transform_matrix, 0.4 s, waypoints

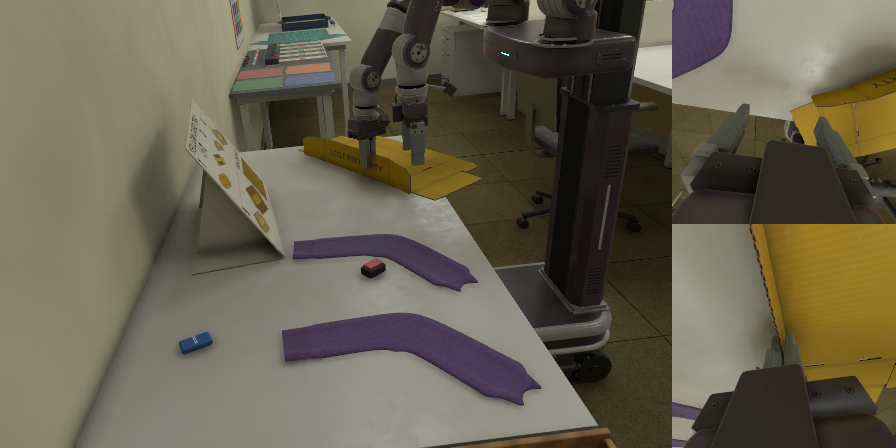R 523 77 47, 3 3 -100, -83 -56 -4, 7. L 441 300 141, -1 0 -100, -1 -100 0, 94. Base. Camera 673 1447 556, -3 -89 -45, -99 8 -8
right matrix: 0.556 -0.830 0.032 0.523 -0.831 -0.556 0.031 0.077 -0.008 -0.044 -0.999 0.047; gripper: 0.007
left matrix: 1.000 -0.009 -0.005 0.441 -0.009 -1.000 0.000 0.300 -0.005 0.000 -1.000 0.141; gripper: 0.094
base: 0.000 0.000 0.000

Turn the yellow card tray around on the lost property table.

right matrix: 0.346 -0.936 0.059 0.542 -0.938 -0.346 0.021 0.061 0.001 -0.063 -0.998 0.046; gripper: 0.000
left matrix: 1.000 -0.009 -0.005 0.441 -0.009 -1.000 0.001 0.300 -0.005 0.000 -1.000 0.141
